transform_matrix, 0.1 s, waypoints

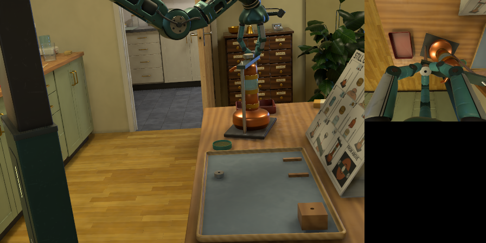R 650 -54 258, 0 1 -100, -92 -38 0, 20, tips 0 -17 152, 16 9 152, -16 9 152. Base. Camera -284 -1184 484, 46 83 -30, 86 -50 -9
matrix: 0.383 -0.924 0.001 0.650 -0.924 -0.383 0.007 -0.054 -0.006 -0.003 -1.000 0.258; gripper: 0.020; thumb: 0.000 -0.017 0.152; index: 0.016 0.009 0.152; middle: -0.016 0.009 0.152
base: 0.000 0.000 0.000

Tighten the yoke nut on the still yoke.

matrix: 0.168 -0.986 0.001 0.650 -0.986 -0.168 0.002 -0.053 -0.002 -0.001 -1.000 0.259; gripper: 0.005; thumb: 0.000 -0.007 0.147; index: 0.002 0.001 0.145; middle: -0.001 0.001 0.144
